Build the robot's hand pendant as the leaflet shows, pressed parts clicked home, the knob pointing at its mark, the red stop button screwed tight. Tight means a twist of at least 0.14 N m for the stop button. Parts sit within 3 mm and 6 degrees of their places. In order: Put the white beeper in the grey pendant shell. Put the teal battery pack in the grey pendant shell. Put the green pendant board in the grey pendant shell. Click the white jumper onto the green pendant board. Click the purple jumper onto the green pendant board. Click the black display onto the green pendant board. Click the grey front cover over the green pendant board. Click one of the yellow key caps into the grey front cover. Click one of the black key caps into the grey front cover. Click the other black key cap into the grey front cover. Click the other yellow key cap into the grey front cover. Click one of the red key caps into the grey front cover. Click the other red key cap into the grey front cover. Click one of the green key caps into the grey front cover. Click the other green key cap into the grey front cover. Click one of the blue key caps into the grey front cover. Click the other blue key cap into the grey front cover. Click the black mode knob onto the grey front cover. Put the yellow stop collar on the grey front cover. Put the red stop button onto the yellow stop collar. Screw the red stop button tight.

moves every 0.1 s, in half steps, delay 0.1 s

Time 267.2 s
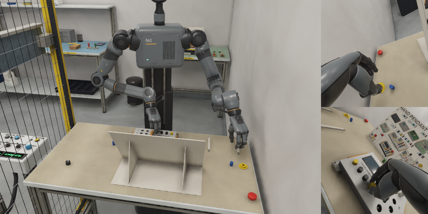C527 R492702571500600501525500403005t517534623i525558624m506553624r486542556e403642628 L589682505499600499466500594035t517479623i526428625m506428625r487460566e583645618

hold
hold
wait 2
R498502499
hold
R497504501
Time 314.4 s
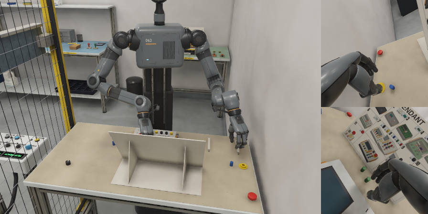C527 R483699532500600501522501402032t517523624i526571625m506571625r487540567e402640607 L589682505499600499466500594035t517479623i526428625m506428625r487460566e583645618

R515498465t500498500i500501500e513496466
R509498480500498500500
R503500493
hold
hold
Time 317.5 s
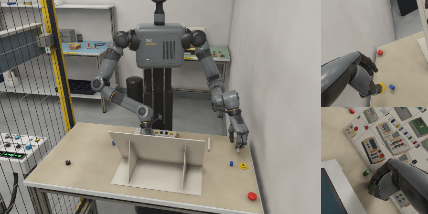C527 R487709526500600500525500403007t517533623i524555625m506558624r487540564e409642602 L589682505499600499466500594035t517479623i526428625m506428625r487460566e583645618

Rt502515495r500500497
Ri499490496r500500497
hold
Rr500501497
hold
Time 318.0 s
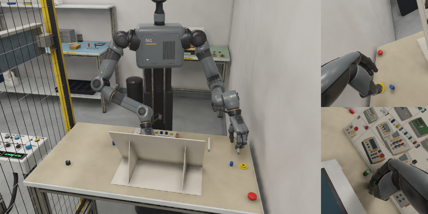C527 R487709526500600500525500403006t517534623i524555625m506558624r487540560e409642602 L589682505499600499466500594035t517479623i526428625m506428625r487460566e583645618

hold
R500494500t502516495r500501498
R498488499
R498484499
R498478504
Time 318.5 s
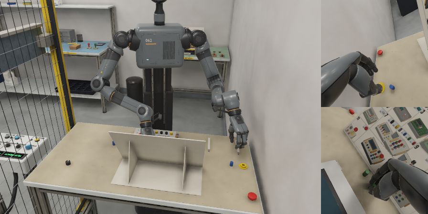C527 R487707526500600500525500403006t517533623i524555625m506558624r487542557e409641602 L589682505499600499466500594035t517479623i526428625m506428625r487460566e583645618

R500464509
R500452515500502500500
R495456531500512500500e486496516
R490470548500520500500t502517494m500492496r500501500
R491480561500524500500t502519493i499490496m500491496
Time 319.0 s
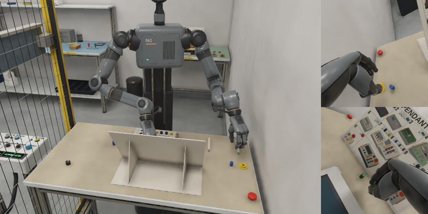C527 R486698530500600500521500402006t517534623i524555625m506558624r487542556e406640603 L589682505499600499466500594035t517479623i526428625m506428625r487460566e583645618

R491486566500526500500t502522492i499488495m500490495
R488492567500524500500
R486498568502524501500e495506550
R487502569502524501500t503522492m500489495
R490502568499524502500
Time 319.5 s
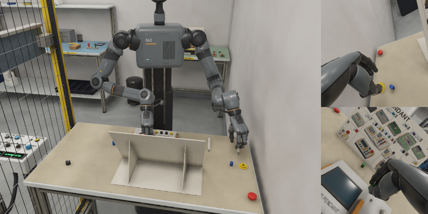C527 R483694547501600500498500400006t516534623i524554625m506558624r486543556e404643617 L589682505499600499466500594035t517479623i526428625m506428625r487460566e583645618

R490502568499524502500
R489502570502522501500
R489504561502520501500e499498543
R490510548500516500500
R492514527500510500500t503519493i499490496m500490495
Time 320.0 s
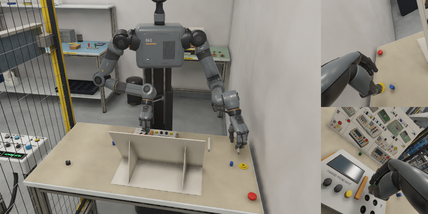C527 R480695565500600500477500403005t516534623i524554625m506558624r486543556e405644632 L590682505499600499466500594035t517479623i526428625m506428625r487460566e583645618

R496516509t502515495i499492497m500492496
R499514502
R500512500
R500510500
R500508500
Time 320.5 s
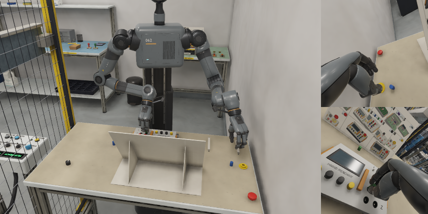C527 R479698568500600500473500404006t517534623i524555625m506558624r486543556e405643635 L589682505499600499466500594035t517479623i526428625m506428625r487460566e583645618

hold
hold
hold
R498502499
hold
R498504499
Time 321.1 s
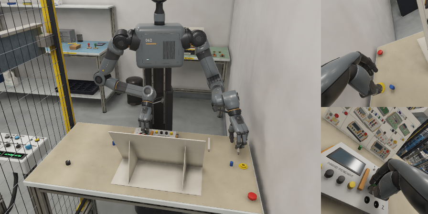C527 R479700568500600500473500404006t517534623i524555625m506558624r486543556e405643634 L589682505499600499466500594035t517479623i526428625m506428625r487460566e583645618

R498504499
hold
R500502500
hold
Rt502517494i499491497
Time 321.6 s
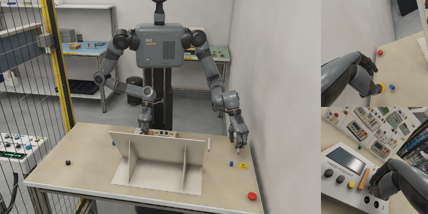C527 R479700568500600500473500404006t517534623i524555625m506558624r486543556e405643634 L589682505499600499466500594035t517479623i526428625m506428625r487460566e583645618

Rt503520493i499489496m500490495
Rt503522491i499488495m500489494
R499502502
Rm500489495
R497502501t503520493i499490496m500490496
R498504499t503522492i499489496m500489495
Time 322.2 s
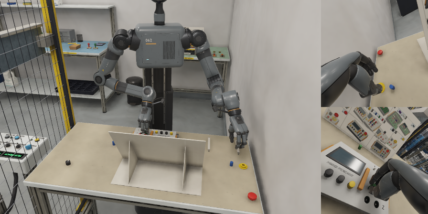C527 R479700568501600500473500404005t517534623i524554625m506558624r486543556e405643635 L589682505499600499466500594035t517479623i526428625m506428625r487460566e583645618

R500506500
R500508500
R500510500
hold
hold
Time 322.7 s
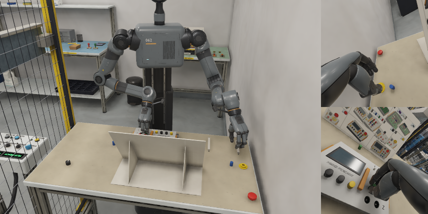C527 R479700568501600500473500404005t517534623i524554625m506557624r486543556e405643635 L589681505499600499466500594035t517479623i526428625m506428625r487460566e583645618

R500504500
R499500502
R497496501
hold
R500496500t502516495i499492497m500492497
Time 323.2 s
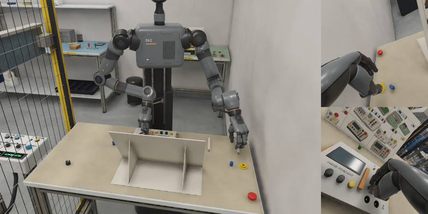C527 R478700568500600500473500404005t517534623i524554625m506558624r486543556e405643635 L589682505499600499466500594035t517479623i526428625m506428625r487460566e583645618

Rt502515495
R502500501m500492496
Rt502516495
hold
hold
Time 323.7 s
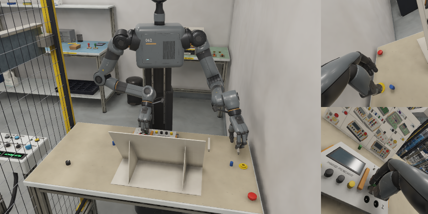C527 R478700568500600500473500404006t517533623i524554625m506557624r486543556e405643635 L589682505499600499466500594035t517479623i526428625m506428625r487460566e583645618

R498502499
R498504499
R500504500
R500504500
R500506500
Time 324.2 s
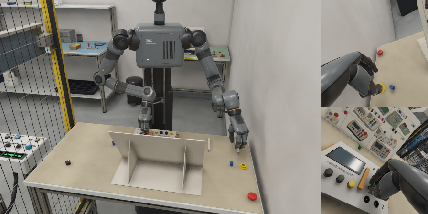C527 R478700568500600500473500404006t517533623i524554625m506557624r486543556e405643635 L589682505499600499466500594035t517479623i526428625m506428625r487460566e583645618

R500506500t502517494
Rt502520493i499491496m500491496
Rt502522492i499489496
Rt503523491i499489495m500490495
hold
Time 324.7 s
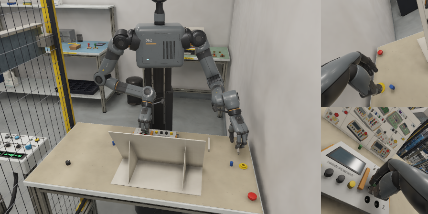C527 R479701568500600500473500404005t517534623i524554625m506557624r486543556e405643635 L590682505499600499466500594035t517479623i526428625m506428625r487460566e583645618

R499504502
R500500500
R501496498
R501494498
Rt502515495i499492497m500492497
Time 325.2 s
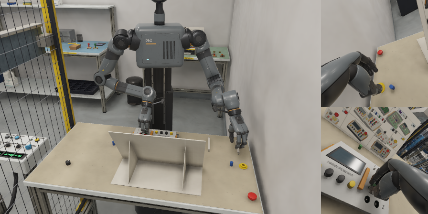C527 R479700568500600500473500404005t517534623i524554625m506558624r486543556e405643635 L589682505499600499466500594035t517479623i526428625m506428625r487460566e583645618

R500500500
R498504499
R498504499t501515495
R500504500
Rt502516494
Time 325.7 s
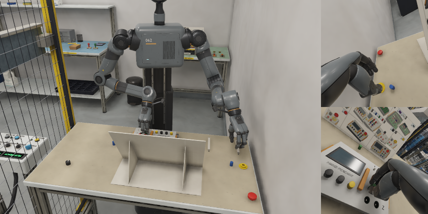C527 R479700568500600500473500404006t517534623i524554625m506558624r486543556e405643635 L589682505499600499466500594035t517479623i526428625m506428625r487460566e583645618

R500504500
Rt502519493i499490496m500490495
Rt502521493i499489496
Rt502522492m500489495
hold
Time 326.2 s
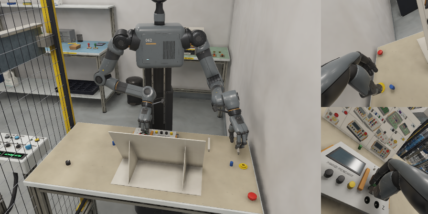C527 R479700568500600500473500404005t517534623i524554625m506558624r486543556e405643635 L589682505499600499466500594035t517479623i526428625m506428625r487460566e583645618

Rt503526489i499487494m500487494
R499500502t505532485i499484493m500484492
R500496500502500501500t505533484i499484492m500484491
R499494497507500499500t504530486i499485493m500485492e498500490
R500496496514500497500t503523491i499489495m500488494
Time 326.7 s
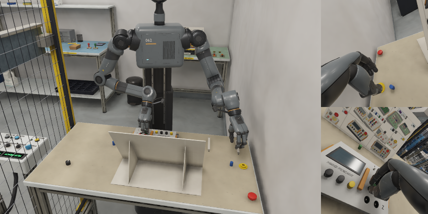C527 R479700568500600501473501404004t517535623i524554625m506558624r486543556e406643635 L589682505499600499466500594035t517479623i526428625m506428625r487460566e583645618

R499500497519500497500
R499502497517500496500
R499502497510500498500i499488495
R501502498
R500502500
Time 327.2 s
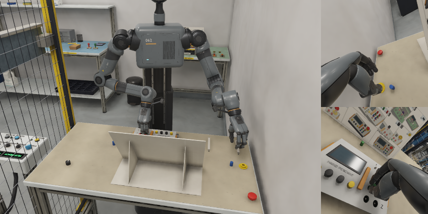C527 R478700568503599513473514405005t517535623i524554625m506558624r486543556e406644633 L589682505499600499466500594035t517479623i526428625m506428625r487460566e583645618

R500504500
R500502500
hold
R501500498
hold
R502500501495500502500
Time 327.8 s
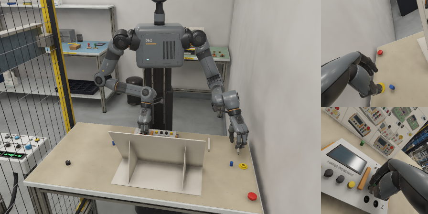C527 R478701568503599513473514405005t517535623i524554625m506558624r486543556e406644632 L589682505499600499466500594035t517479623i526428625m506428625r487460566e583645618

R501502503488500501500
R500502504487500501500
R498502505488500503500
R498504504488500501500
R500504504490500502500
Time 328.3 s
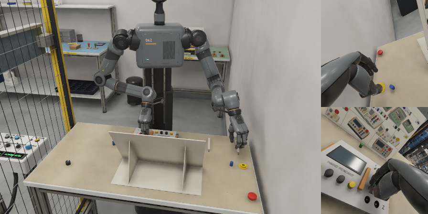C527 R479701568501600505473505404005t517535623i524554625m506558624r486543556e406644634 L589682505499600499466500594035t517479623i526428625m506428625r487460566e583645618

hold
hold
hold
hold
R500502500
R498506499
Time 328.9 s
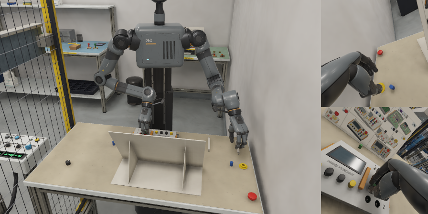C527 R479701568500600500473500404005t517535623i524554625m506558624r486543556e406644635 L589682505499600499466500594035t517479623i526428625m506428625r487460566e583645618

R498506499
R498506499
Rt504527489i499487495m500486493
R498506499t504530487i499486494m500484492
Rt505533484i499484493m500483491
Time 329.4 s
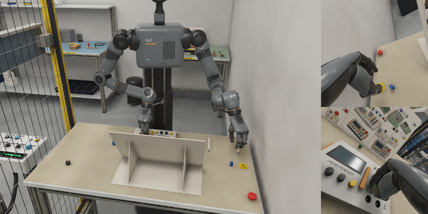C527 R479702568500600500473500404005t517534623i524554625m506558624r486543556e406644635 L590681505499600499466500594035t517479623i526428625m506428625r487460566e583645618

hold
hold
R500504500
R500502500t503525490i499488495m500487494
Rt501509497i500496498m500495498
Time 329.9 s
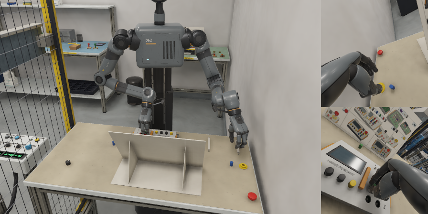C527 R479702568500600500473500404004t517535623i524553625m506558624r486543556e406644635 L589682505499600499466500594035t517479623i526428625m506428625r487460566e583645618

R500502500t500499500i500501500m500501500
Rt500499500i500501500
Rt500499500i500502500m500502500
Rt500499500i500502500m500502500
Rt500498500i500503500m500503500
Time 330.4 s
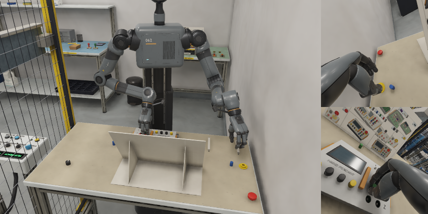C527 R479702568500600500473500404010t517532623i524555625m506560624r486543556e406644635 L589682505499600499466500594035t517479623i526428625m506428625r487460566e583645618

Ri500503500m500503500
Ri500502500
Rt500500499m500503500
Rt500501500
Ri500499500
hold
Rm500502501
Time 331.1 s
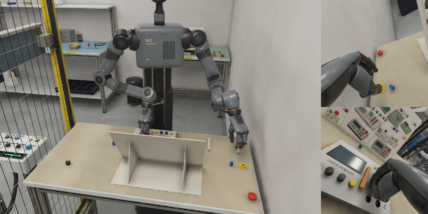C527 R479702568500600500473500404013t517531623i525558625m506562623r486543556e406644635 L589682505499600499466500594035t517479623i526428625m506428625r487460566e583645618

R501496498
R501490498m500502502
R500486500
R498486504i500505500m500498500r500499504
R496490505r500499505
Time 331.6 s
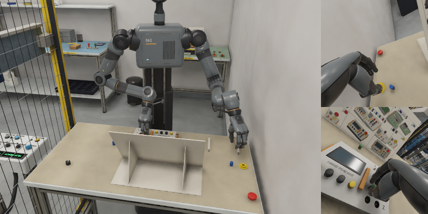C527 R479700568500600500473500404013t517531623i524558625m506564625r486543556e406644635 L589682505499600499466500594035t517479623i526428625m506428625r487460566e583645618

R496498505r500499505
Rr500499505
Rr500499504
Rr500499504
hold
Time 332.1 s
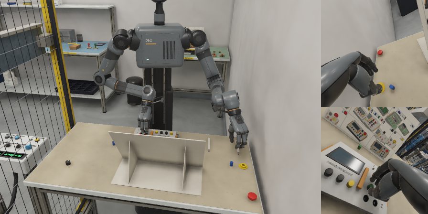C527 R478699569500600500473500404015t517531623i525563625m506562624r487541564e405643636 L589682505499600499466500594035t517479623i526428625m506428625r487460566e583645618

Rt500502500i500497500m500498500
Rt500504500i500495500m500495500
Ri500495500
Rt500504500i499495500m500495500
Rt500503500i499495500m500495500
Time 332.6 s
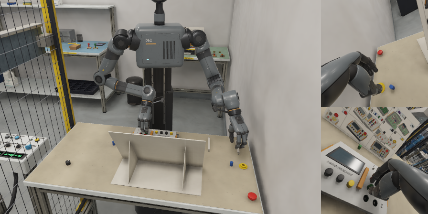C527 R478699569500600500473500404008t517534623i525558625m506558624r487540567e405643636 L589682505499600499466500594035t517479623i526428625m506428625r487460566e583645618

Rt500503500i499494500m500495500
Rt500503501m500496500
Rt500504500
Rt500505500
Rt501508497i500495498m500496498r500500499
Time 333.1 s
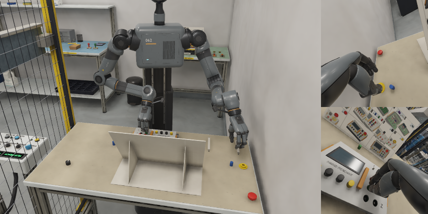C527 R478699569500600500473500404000t517539624i524552625m506552625r487540567e405643636 L589682505499600499466500594035t517479623i526428625m506428625r487460566e583645618

R500502500t503519492i499489495m500491495r500500497
R500506500t504528486i499485493m500487492e494498493
R500508500t505532482i499482491m500485491r500500497
R500508500m500487492r500500497
R500510500t506530483r500500497
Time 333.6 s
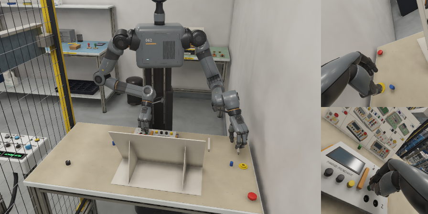C527 R478700569500600500473500404000t516544622i524551624m506548623r487540563e405643635 L590682505499600499466500594035t517479623i526428625m506428625r487460566e583645618

R499512502r500500497
R499514502t505528485i498481492r500500497
R499516502t504524488i499484493m500490494
Rt504519492i499486495m500492496r500501499
R497516501t503515494i499489495m500494497
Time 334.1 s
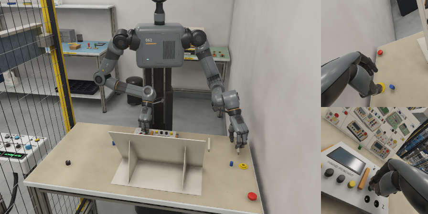C527 R479700569500600500473500404000t516544622i524550625m506547622r487541559e405643634 L590681505499600499466500594035t517479623i526428625m506428625r487460566e583645618

Rt502510496i499492497m500497499r500501501
Rt502506498i500494498m500499500r500500502
Rt502504499i500495499m500500501r500500503
Rm500501501r500499503
R499506502
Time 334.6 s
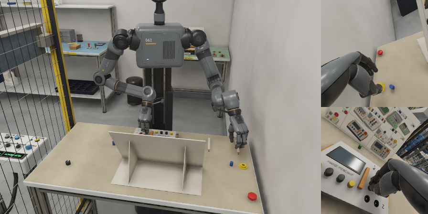C527 R478700569500600500473500404000t516541623i524550625m506547622r487541560e405643635 L589682505499600499466500594035t517479623i526428625m506428625r487460566e583645618

R499498502i500501500m500502501
R499494502t501502499i500502500m500505501r500500502
R500490500t501501500i500503500r500500503
R500490500t500493500i500504499m500510501r500500504
Rt501488500i501510499m500514501
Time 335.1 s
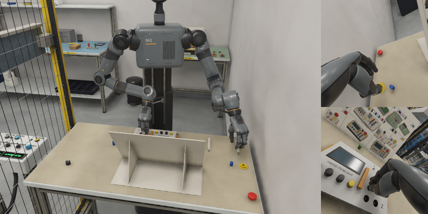C527 R478699569500600500473500404000t516540623i524550625m506551623r487541564e405643635 L589682505499600499466500594035t517479623i526428625m506428625r487460566e583645618

Ri501514500m500512501
hold
hold
Ri500502500
R500498500t500499501i500502500m500501500
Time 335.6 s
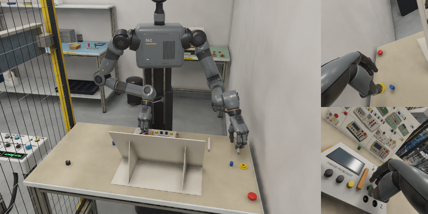C527 R478699569500600500473500404020t517528623i525565625m506565625r487541567e405643635 L589682505499600499466500594035t517479623i526428625m506428625r487460566e583645618

R502492496
R505488489500498500500t500499500m500502500
R510488478500490500500m500501500
R511492470500480500500t500499500i500501500m500501500
R512496462500474500500t500499500
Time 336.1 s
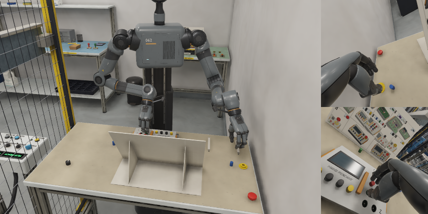C527 R480696566500600500478500402023t517527624i525567625m506567625r487541567e405644633 L590682505499600499466500594035t517479623i526428625m506428625r487460566e583645618

R515500461500474500500t500498500m500501500
R516502459500472500500t500499500e487494455
R515502461501472498500t500499500i500501500m500501500
R515502461499472497500t500499500m500501500
R515502461498472499500i500502500m500501500
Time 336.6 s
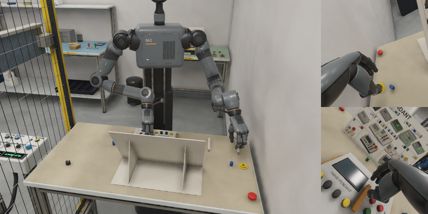C527 R484697555500600501504501400026t517526624i525568625m506568625r487541567e402642622 L589682505499600499466500594035t517479623i526428625m506428625r487460566e583645618

R514502463500472500500t500499500m500501500
R516502463500472500500t500499500m500501500
R515502461500472500500t500499500
R515502461501472498500t500498500i500501500m500501500e492482453
R515500461501472498500
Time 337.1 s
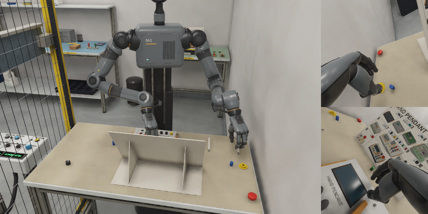C527 R488697545500600500530501405029t517524624i526570625m506569625r487541567e401640611 L589682505499600499466500594035t517479623i526428625m506428625r487460566e583645618

R516502459500472500500m500501500
R516502459498472499500m500501500
R513500460500472500500t500499500i500501500m500502500
R511500461500474500500m500501500
R511500459501474498500t500499500i500501500m500501500
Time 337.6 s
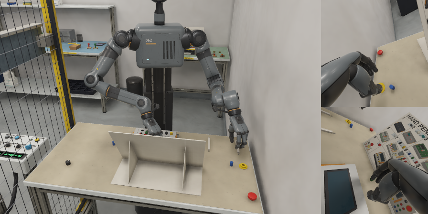C527 R492698534499600500554501416032t517523624i526571625m506571625r487541567e401635598 L589682505499600499466500594035t517479623i526428625m506428625r487460566e583645618

R512504462501472498500t500499500
R514502463500472500500t500499500i500501500m500501500
R513500464500476500500t500499500
R514498469501478498500
R510498478499484497500
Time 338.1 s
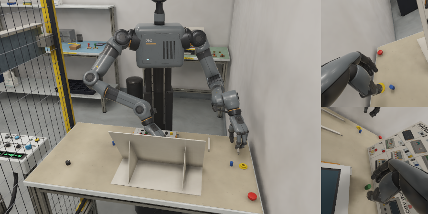C527 R495698523500600501573501432034t517522624i526572625m506572625r487541567e403628585 L589682505499600499466500594035t517479623i526428625m506428625r487460566e583645618

R503498488498492499500
R502498496500496500500e500490489
hold
hold
hold
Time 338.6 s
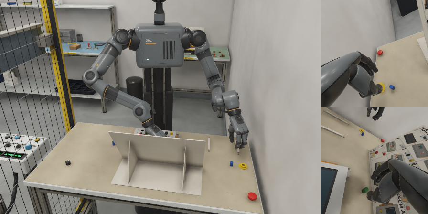C527 R496698521500600500577500437035t517521624i526572625m506573625r487541567e404625580 L589682505499600499466500594035t517479623i526428625m506428625r487460566e583645618

R498506499
R499512497
R500520500
R502526501t500503500i500497500m500497500
R502532501t501505499i500495499m500497499
R499532502t500502500i500498500m500498500
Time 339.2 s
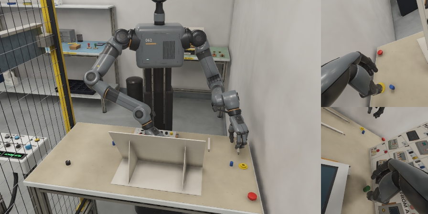C527 R496702521500600501577500437033t517522624i526572625m506572625r487541567e405627581 L589682505499600499466500594035t517479623i526428625m506428625r487460566e583645618

R497526501
R499518502i500501500
R500512500
R500506500
hold
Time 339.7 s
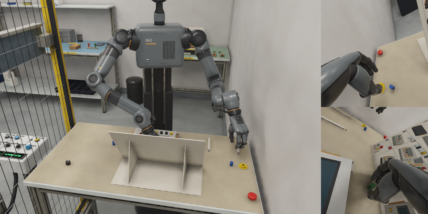C527 R496709521500600501577500437030t517524624i526569625m506570625r487541567e408629582 L589682505499600499466500594035t517479623i526428625m506428625r487460566e583645618

R502500501t500503500i500497500m500497500
Rt500505500i500495500m500494500
Rt500505500i499495500
Rt500504500i499494500m500494500
Rt500504500i499494500m500494500
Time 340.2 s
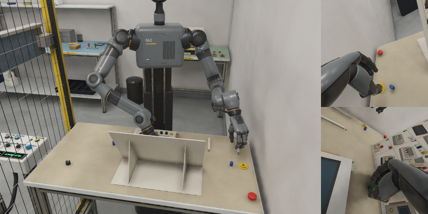C527 R496709521500600500577500437021t517528624i525565625m506565625r487541567e408629582 L589682505499600499466500594035t517479623i526428625m506428625r487460566e583645618

Rt500504500i499494500m500494500
Rt500504500i499494500m500494500
Rt500505500i499494500m500494500
Rt500499500i500499500m500496500
Rt501509497i500495497m500496497r500500499
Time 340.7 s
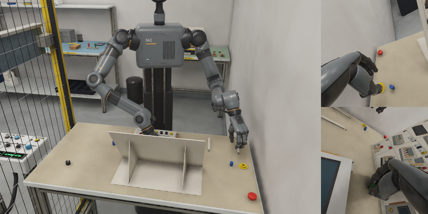C527 R496709521500600500577500437009t517532624i524558626m506557626r487541567e408629582 L589682505499600499466500594035t517479623i526428625m506428625r487460566e583645618

Rt502519493i499491496m500493495r500500497
hold
Rt502517495r500500497
Rr500500497
Rr500500497
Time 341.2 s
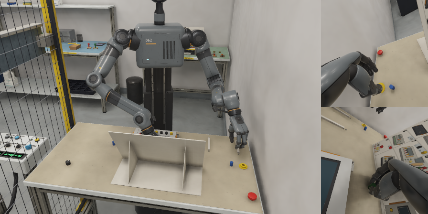C527 R496709521500600500577500437007t517534623i524558625m506556624r487541563e408629582 L589682505499600499466500594035t517479623i526428625m506428625r487460566e583645618

Rt502515495r500500497
hold
Rr500501497
hold
hold
